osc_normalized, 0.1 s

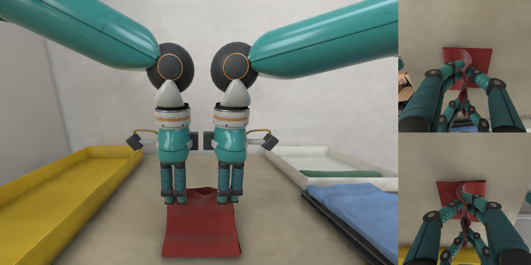R 450 -53 95, 7 0 -100, -100 0 -7, 0, tips 0 -9 146, 12 4 148, -12 8 148. L 451 44 94, 7 0 -100, 100 -1 7, 0, tips 0 10 147, 12 -8 148, -12 -8 148. Base. Head 0 14. Camera 199 0 288, 97 0 -25, 0 -100 0

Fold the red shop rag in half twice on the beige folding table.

[0.000, 0.000, 0.000, 0.000, 0.000, 0.000, 1.00, 0.000, 0.000, 0.000, 0.000, 0.000, 0.000, 0.000, 0.000, 0.000, 0.000, 0.000, 0.000, 0.000, 0.000, 0.000, 1.00, 0.000, 0.000, 0.000, 0.000, 0.000, 0.000, 0.000, 0.000, 0.000, 0.003, 0.000, 0.000, 0.000, 0.000]
